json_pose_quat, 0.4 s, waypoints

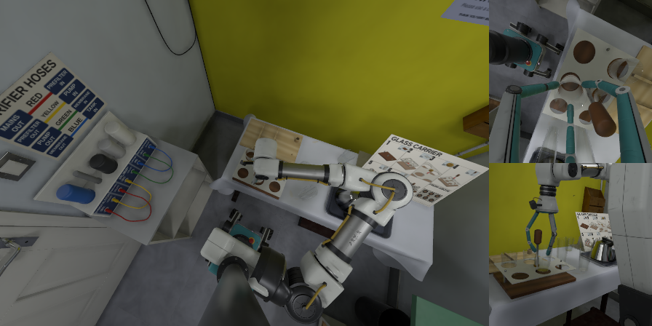R 398 84 148, 0 0 -100, 100 -3 0, 55, tips 0 -33 199, 29 17 199, -31 18 199. Base. Camera 135 23 994, 31 18 -93, 48 -88 0
{"arm": {"position": [0.398, 0.084, 0.148], "rotation": [0.001, -0.716, -0.698, 0.000], "gripper": 0.055, "thumb": [0.000, -0.033, 0.199], "index": [0.029, 0.017, 0.199], "middle": [-0.031, 0.018, 0.199]}, "base": [0.000, 0.000, 0.000]}

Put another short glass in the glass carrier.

{"arm": {"position": [0.397, 0.086, 0.107], "gripper": 0.041, "thumb": [0.000, -0.020, 0.196], "index": [0.012, 0.008, 0.195], "middle": [-0.012, 0.008, 0.195]}}
